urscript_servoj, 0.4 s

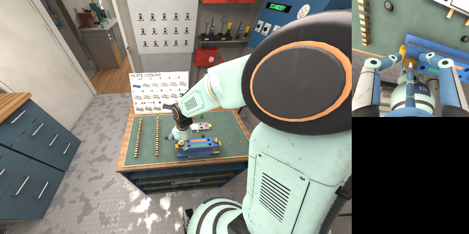R joints -22 16 124 -2 36 126, 359 149 109, 0 0 -100, -21 -98 0, 43, tips 0 -30 147, 25 15 147, -25 14 146. Torso joints 321. Base. Head -5 49. Camera 46 204 680, 66 -5 -75, -8 -100 0
servoj([-0.3906, 0.2783, 2.1720, -0.0392, 0.6293, 2.2076])
rq_move(178)
set_thumb([0.000, -0.030, 0.147])
set_index([0.025, 0.015, 0.147])
set_middle([-0.025, 0.014, 0.146])
set_torso([0.321])
set_base([0.000, 0.000, 0.0000])
set_head([-0.0797, 0.8490])

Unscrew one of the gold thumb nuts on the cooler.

servoj([-0.3898, 0.2773, 2.1737, -0.0373, 0.6260, 2.8270])
set_middle([-0.026, 0.015, 0.146])
